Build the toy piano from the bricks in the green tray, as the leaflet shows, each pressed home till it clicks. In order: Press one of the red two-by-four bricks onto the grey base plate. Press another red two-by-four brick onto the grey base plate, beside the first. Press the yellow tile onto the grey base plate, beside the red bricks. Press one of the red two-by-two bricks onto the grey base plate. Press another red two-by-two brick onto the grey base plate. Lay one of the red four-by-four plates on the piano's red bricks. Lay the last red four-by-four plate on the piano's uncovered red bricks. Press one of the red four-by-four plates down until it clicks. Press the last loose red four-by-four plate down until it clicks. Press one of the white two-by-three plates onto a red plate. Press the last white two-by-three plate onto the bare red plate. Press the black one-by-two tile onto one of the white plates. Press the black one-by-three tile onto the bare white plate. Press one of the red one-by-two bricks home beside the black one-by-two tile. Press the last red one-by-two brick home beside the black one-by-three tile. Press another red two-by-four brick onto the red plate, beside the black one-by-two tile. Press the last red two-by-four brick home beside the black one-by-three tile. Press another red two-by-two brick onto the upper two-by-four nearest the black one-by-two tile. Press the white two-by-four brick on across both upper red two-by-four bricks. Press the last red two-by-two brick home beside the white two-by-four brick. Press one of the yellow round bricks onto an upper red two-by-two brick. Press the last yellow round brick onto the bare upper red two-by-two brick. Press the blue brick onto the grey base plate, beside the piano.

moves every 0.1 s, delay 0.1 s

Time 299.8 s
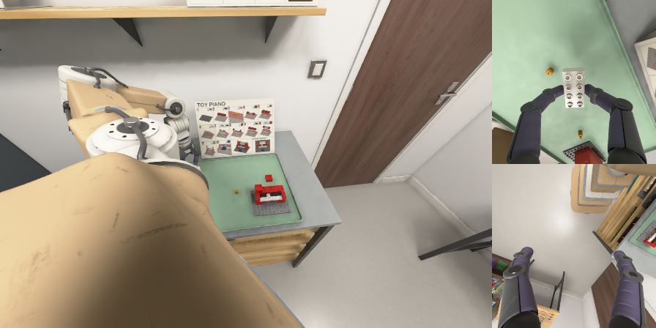C545 R585543224500600500446500584126t500426646i500574647e587476169 L444631377499600501538499592027t500522646i500479647e415532342 E558546

L554484484499492500500
L553485484499492500500
L554487484500492499500
L555488484500492500500
L554489484499492500500
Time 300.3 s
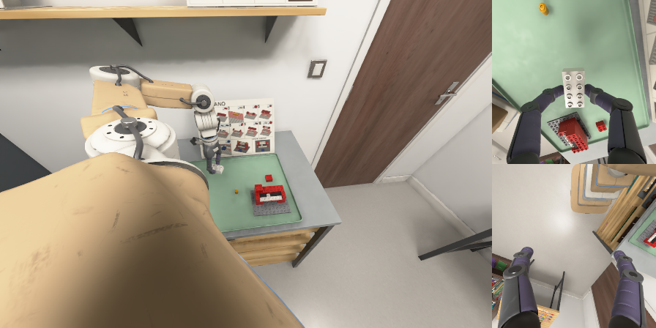C545 R585543223500600500446500584126t500426646i500574647e586476168 L473624369500600501524499597027t500522646i500479647e430534353 E558546

L555490484499492500500
L554493484500492500500e549499518
L555495483500492499500e554495515
Re500500501 L555499484499492499500e557489510
L555505484499492500500e561486506
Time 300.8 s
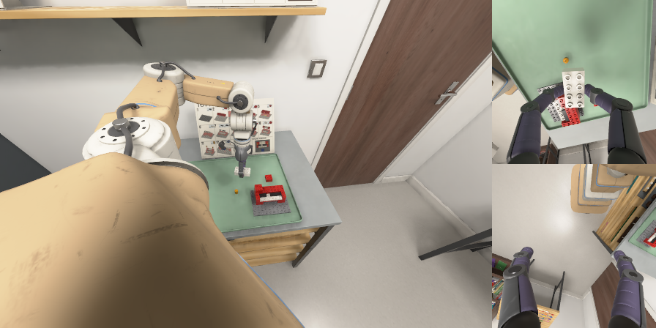C545 R585543223500600500446500584126t500426646i500574647e586476168 L503621361500600500509500600027t500522646i500479647e458533362 E558546

L550513486500492500500e559493499
L545522487501492499500e552505495
L530525490500492499500
L515524494500492499500
L505518497500494499500
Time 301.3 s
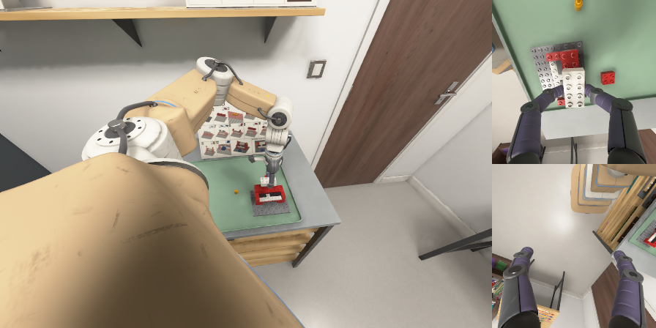C545 R585543223500600500446500584126t500426646i500574647e586476168 L526631356499600500494500600027t500522646i500479647e481536360 E558546

L500511499500496499500
L500505499
hold
hold
hold
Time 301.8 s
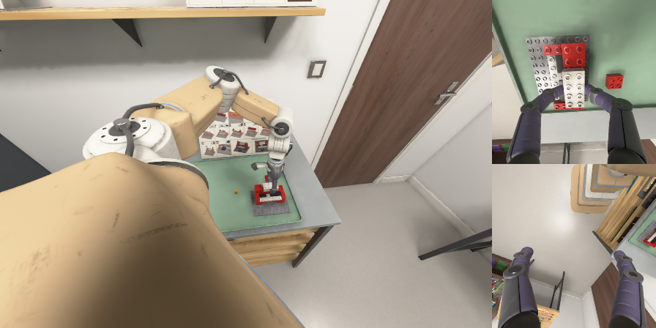C545 R585543223500600500446500584126t500426646i500574647e586476168 L527636356500600500489500599027t500522646i500479647e482538360 E558546

L497499499501500500500
L496500500
L497500500
L499500499
L499501499
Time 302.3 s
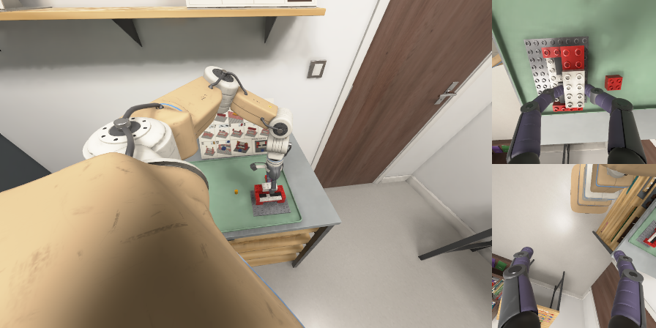C545 R585543223500600500446500584126t500426646i500574647e586476168 L526637356499600500489499599027t500522646i500479647e481538360 E558546

L499501499
L499501499
L500501499
hold
hold
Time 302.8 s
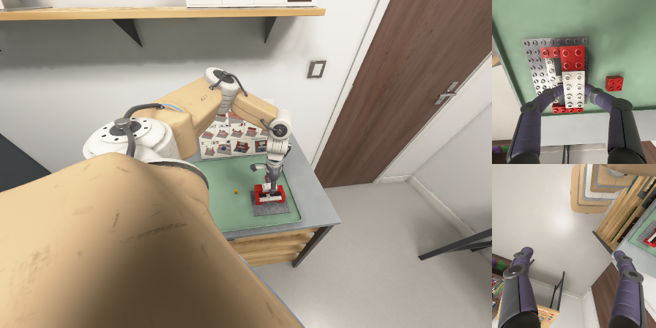C545 R585543224500600500446500584126t500426646i500574647e586476168 L526638356499600501489499599027t500522646i500479647e481539360 E558546

hold
Lt500495499i500507498
L499499499t500501500i500501500
L499498499t500502500i500498500
L499497499t500504500i500496500
L499492499t500506500i500493500
L500486498t500504500
L500484497i500497500
L500485495
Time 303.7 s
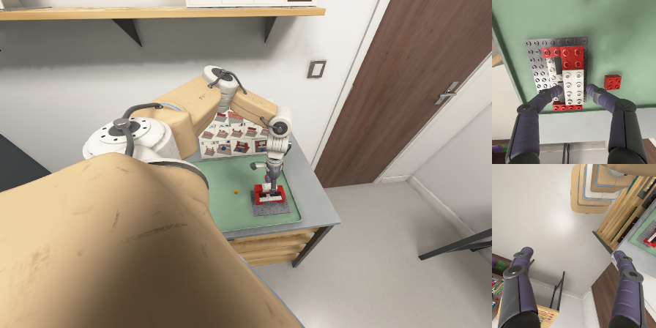C545 R585543223500600500446500584126t500426646i500574647e586476168 L526634356500600501489499599040t500529646i500472647e480537360 E558546

L504490489t500499500
L506496483
L505499484
L503501489
L501503494
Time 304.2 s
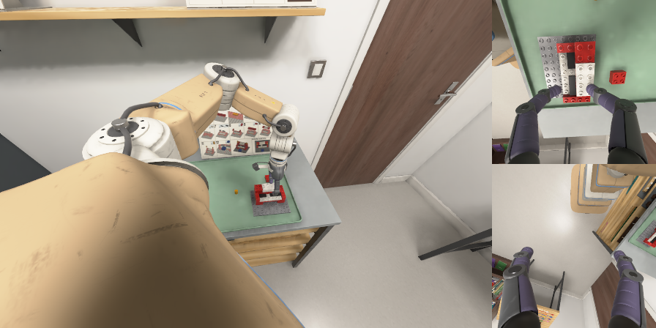C545 R585543223500600500446500584126t500426646i500574647e586476168 L528632350499600501489499599039t500528646i500472647e483536360 E558546

L500505497
L500507499
L499508499
L499509499
L498510499t500503501
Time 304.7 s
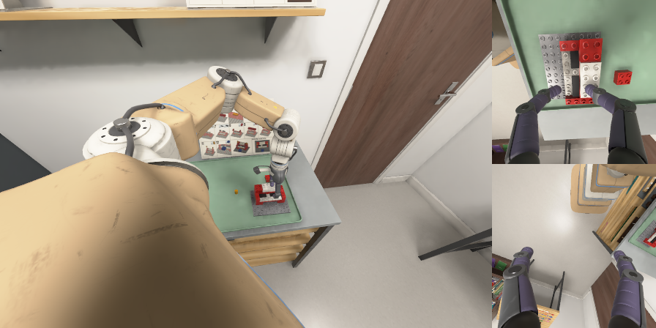C545 R585543223500600500446500584126t500426646i500574647e586476169 L529635350500600501489499599037t500525645i500472647e484538360 E558546

Lt500504502
hold
Lt500505503
Lt500506503
L498508498
L498510498t500507504
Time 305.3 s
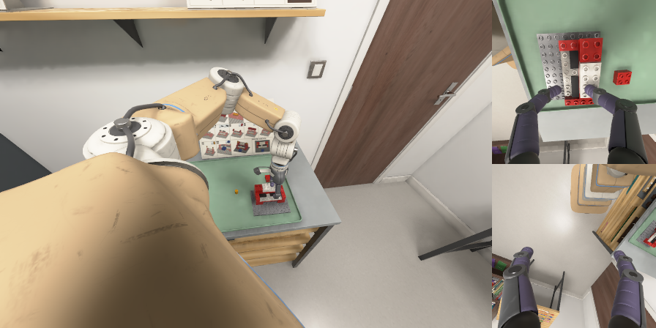C545 R585543224500600500446500584126t500426646i500574647e586476169 L529635350499600503488497599037t500525644i500472647e485538360 E558546

L498511499t500508504
hold
Lt500509504
L499511499
Lt500510504
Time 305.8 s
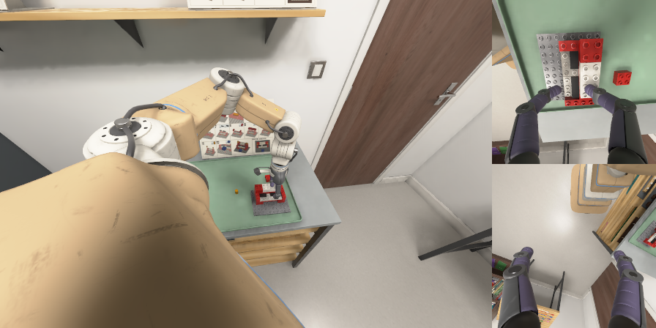C545 R585543224500600500446500584126t500426646i500574647e587476170 L529635351499600504488496599037t500525645i500472647e486539360 E558546

L498509499t500511504
L498500499
L498489500t500511504
L498479501
L498475500t500506501
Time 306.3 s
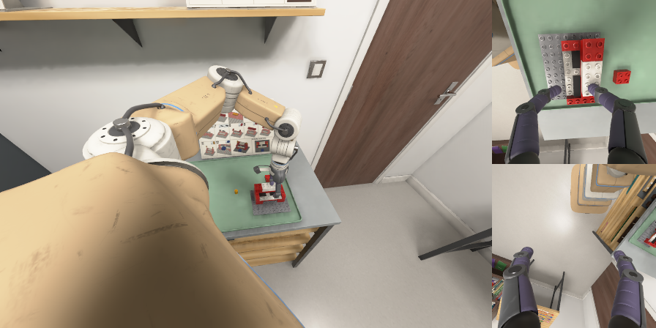C545 R585543224500600500446500584126t500426646i500574647e586476168 L528631350499600501489498599047t500535649i500472647e483536360 E558546

L498483497t500496498
L499492497t500493497
Lt500493497
Lt500496498
hold
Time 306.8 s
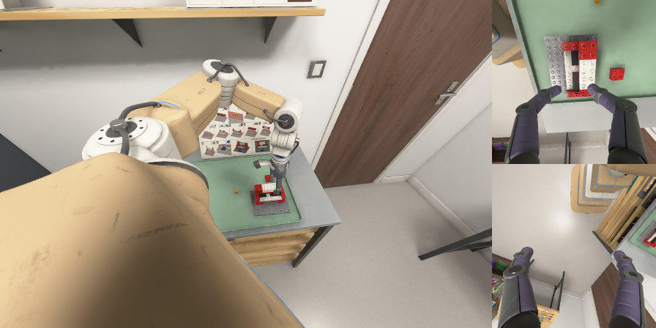C545 R585543223500600500446500584126t500426646i500574647e586476168 L528627349500600501489499599041t500529646i500472647e482534360 E558546

L499499499t500499500
L499500506t500503500i500497499
L500501519
L500504533
L500508544500499500500i500499500
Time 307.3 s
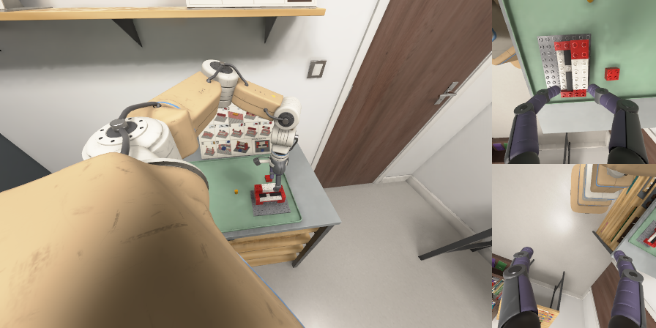C545 R585543223500600500446500584126t500426646i500574647e586476168 L529628358499600500489500599045t500531646i500469646e481535360 E558546

L499514547
L499522546500499499500
L499526534501499499500
L499527520
L500523509501499500500
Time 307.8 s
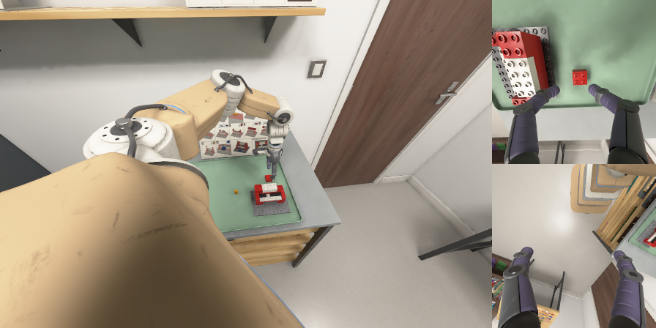C545 R585543223500600500446500584126t500426646i500574647e586476168 L528640378500600499487501599046t500531646i500469646e487542358 E558546

L500516502
L499509499
hold
hold
hold
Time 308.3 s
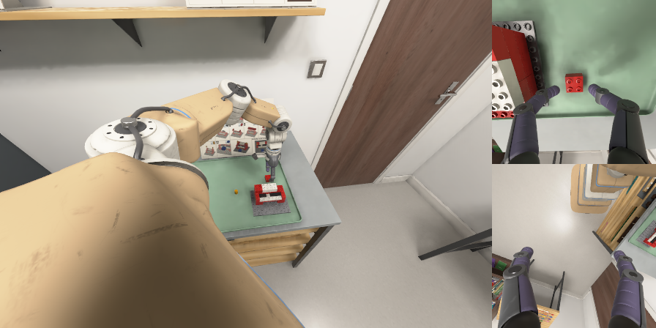C545 R585543223500600500446500584126t500426646i500574647e586476168 L528645379499600499486501599046t500531646i500469646e489545357 E558546

L500498498
hold
L501498498
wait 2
L499498498
hold
L499499498
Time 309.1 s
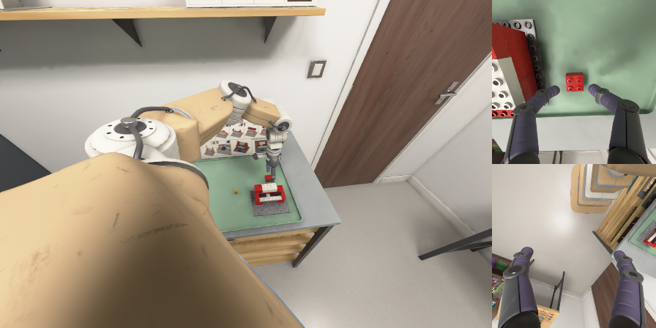C545 R585543223500600500446500584126t500426646i500574647e586476168 L528645379500600499486501599046t500531646i500469646e489545357 E558546

L499504498501499499500
L498508498
L498510499
L499509499
L500506499
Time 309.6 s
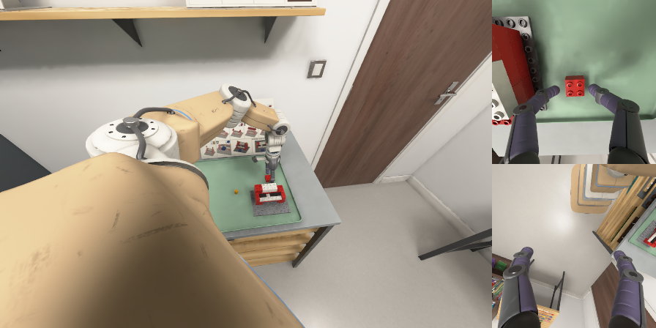C545 R585543223500600500446500584126t500426646i500574647e586476168 L528650379500600500485500599046t500531646i500469646e489548356 E558546

L500502498
L499500498
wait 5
L499498499
hold
hold
hold
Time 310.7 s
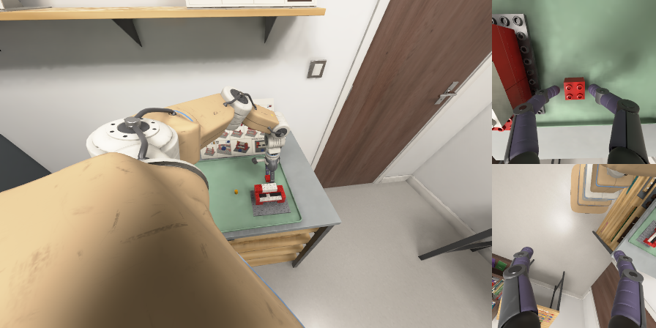C545 R585543223500600500446500584126t500426646i500574647e586476168 L528651379500600500485500599046t500531646i500469646e490549356 E558546

Lt500495500i500505500
hold
hold
Lt500495500i500505500
Lt500495500i500505500
hold
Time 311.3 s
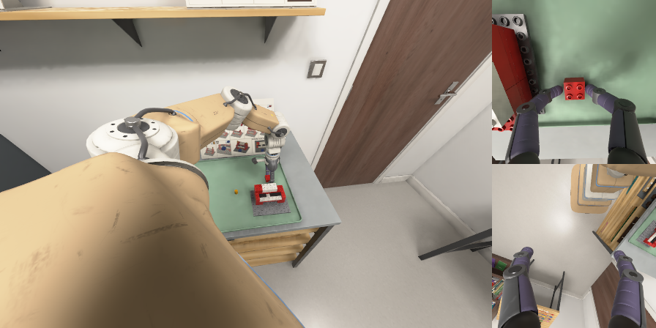C545 R585543223500600500446500584126t500426646i500574647e586476168 L528651379500600500485500599031t500524646i500476646e490549356 E558546

Lt500495500i500505500
Lt500498499i500503499
Lt500495499i500507498
Lt500492497i500512496
L499498498i500513496
L499497498t500491497i500513496
L499493499i500513496
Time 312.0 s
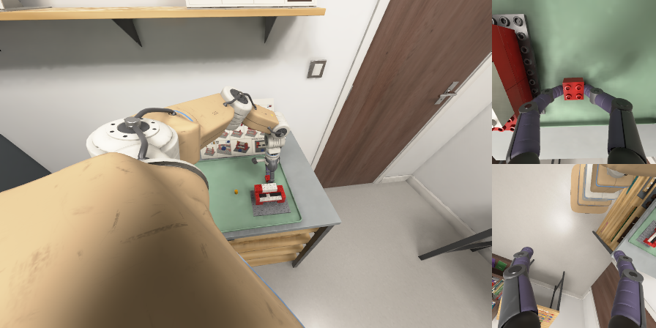C545 R585543223500600500446500584126t500426646i500574647e586476168 L528651379500600500485500599027t500521646i500478646e489549356 E558546

L499489499
L499484498
L499480498
L499483498
L500491498
